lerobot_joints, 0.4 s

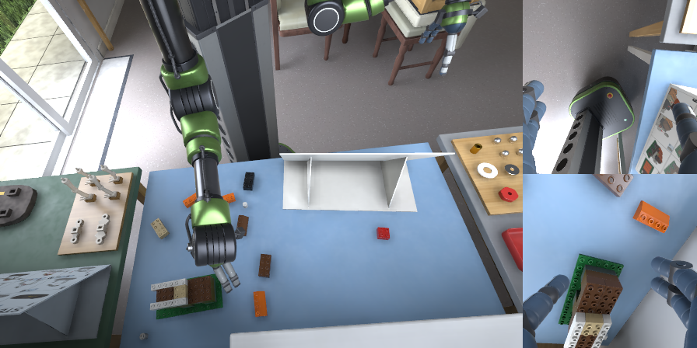R joints 27 1 87 -18 -111 -25, 404 -422 123, 21 -13 -97, 98 -2 21, 84, tips 0 -51 146, 12 50 147, -12 50 147. L joints 54 -7 120 42 -107 105, 327 441 272, 0 0 -100, 82 -58 0, 126, tips 0 75 145, 12 -74 147, -12 -74 147. Torso joints 774. Base. Camera 634 -374 863, -46 24 -86, 60 79 -10
{"right_j1.pos": 26.6, "right_j2.pos": 1.2, "right_j3.pos": 87.3, "right_j4.pos": -18.1, "right_j5.pos": -111.0, "right_j6.pos": -25.0, "right_grip.pos": 67, "right_thumb_x.pos": 0.0, "right_thumb_y.pos": -51.2, "right_thumb_z.pos": 145.6, "right_index_x.pos": 11.5, "right_index_y.pos": 49.6, "right_index_z.pos": 146.9, "right_middle_x.pos": -11.5, "right_middle_y.pos": 50.1, "right_middle_z.pos": 146.6, "left_j1.pos": 54.2, "left_j2.pos": -7.1, "left_j3.pos": 119.6, "left_j4.pos": 42.2, "left_j5.pos": -106.7, "left_j6.pos": 105.4, "left_grip.pos": 100, "left_thumb_x.pos": 0.0, "left_thumb_y.pos": 75.2, "left_thumb_z.pos": 145.4, "left_index_x.pos": 11.5, "left_index_y.pos": -74.1, "left_index_z.pos": 146.5, "left_middle_x.pos": -11.5, "left_middle_y.pos": -74.1, "left_middle_z.pos": 146.5, "t1.pos": 773.9, "forward.pos": 0.0, "left.pos": 0.0, "turn_left.pos": 0.0}

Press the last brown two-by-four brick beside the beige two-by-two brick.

{"right_j1.pos": 23.9, "right_j2.pos": 1.1, "right_j3.pos": 85.5, "right_j4.pos": -1.3, "right_j5.pos": -111.9, "right_j6.pos": -1.4, "right_grip.pos": 67, "right_thumb_x.pos": 0.0, "right_thumb_y.pos": -51.5, "right_thumb_z.pos": 145.6, "right_index_x.pos": 11.5, "right_index_y.pos": 50.3, "right_index_z.pos": 146.8, "right_middle_x.pos": -11.5, "right_middle_y.pos": 49.9, "right_middle_z.pos": 147.0, "left_j1.pos": 54.2, "left_j2.pos": -7.1, "left_j3.pos": 119.6, "left_j4.pos": 42.3, "left_j5.pos": -106.7, "left_j6.pos": 105.4, "left_grip.pos": 100, "left_thumb_x.pos": 0.0, "left_thumb_y.pos": 75.2, "left_thumb_z.pos": 145.4, "left_index_x.pos": 11.5, "left_index_y.pos": -74.1, "left_index_z.pos": 146.5, "left_middle_x.pos": -11.5, "left_middle_y.pos": -74.1, "left_middle_z.pos": 146.5, "t1.pos": 773.9, "forward.pos": 0.0, "left.pos": 0.0, "turn_left.pos": 0.0}
